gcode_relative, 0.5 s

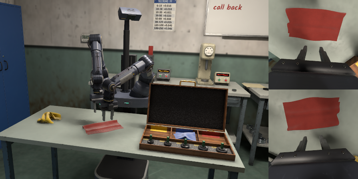R 431 -86 99, 9 6 -99, 64 -77 0, 44. L 564 23 100, -8 -6 -99, -63 77 0, 43. Base. Camera 1863 431 636, -95 -18 -24, -19 98 3

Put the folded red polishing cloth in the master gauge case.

T1 G91 G1 X7.7 Y5.7 Z-19.2 A0.7 B-0.7 C0.0 S47.0
T2 G91 G1 X-7.0 Y-6.4 Z-19.7 A-0.8 B1.0 C0.0 S43.0
